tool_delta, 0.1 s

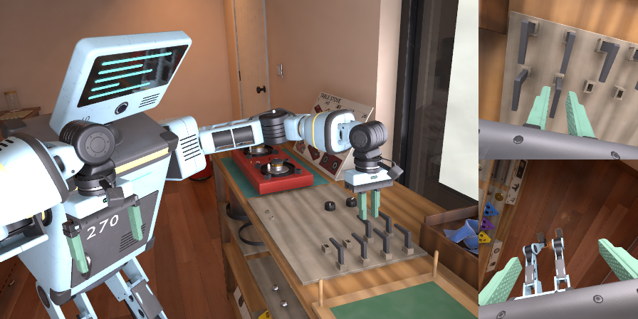R -269 370 601, 0 100 0, -60 0 -80, 110. L 304 488 879, 2 100 -8, -97 0 -25, 24. Base. Camera 1479, -3 33 94, 100 8 0

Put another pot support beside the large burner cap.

R500501500 L500500505501500500500 B500500500
